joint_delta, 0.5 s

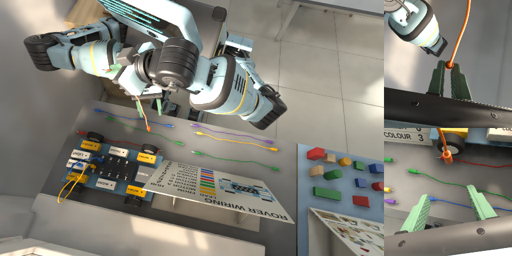R joints 151 20 -83 132 83 -85 86, 413 4 849, 45 24 -86, 48 -88 1, 61. L joints 158 25 -65 82 134 -73 163, 471 -21 1155, -4 -84 -54, 100 -5 0, 12. Torso joints 180. Base. Camera 713 252 1565, -38 -9 -92, -34 94 5

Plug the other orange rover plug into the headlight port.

R475486483388489511396475 L500500500500500500500488 B500500500
